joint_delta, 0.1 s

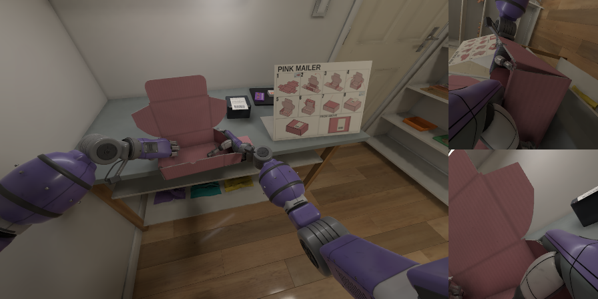R joints 54 13 -14 72 97 -35 -13, 642 -47 804, 19 94 -30, 96 -11 26, 96, tips 19 -9 123, 21 107 124, 4 107 125, -13 107 122. L joints 78 45 -53 96 73 -44 -67, 610 124 808, 62 -1 -78, -1 100 -1, 35, tips 15 -25 124, 21 -76 125, 4 -73 125, -12 -73 122. Torso joints 349. Base. Head -11 46. Camera 187 -16 1230, 68 -14 -72, -20 -98 0

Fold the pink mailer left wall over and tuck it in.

R496482519477532483443500t494501499i501501499m500500500r500500500 L502498498501477495524486t501491498i500508499m500505499r500503500 B500500500
